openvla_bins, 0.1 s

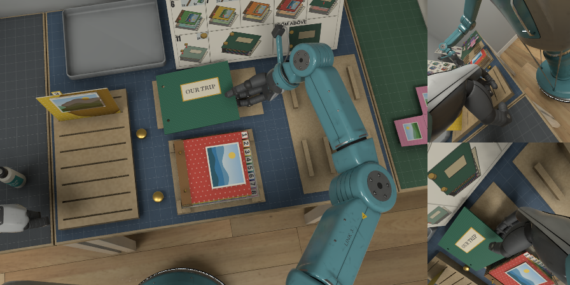R 45 -111 1005, -94 25 25, 30 23 92, 15, tips 15 32 124, 21 62 125, 5 61 125. L -387 174 873, 0 29 96, -99 14 -5, 23, tips 16 -20 106, 17 -73 107, 6 -44 74. Base. Camera 979, 0 -30 -95

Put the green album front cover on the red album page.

128 128 128 128 124 129 38 128 128 128 128 128 128 128 128 128 128 128 128 128 128 128 62 128 128 128 128 128 128 128 128 128 128 128 128
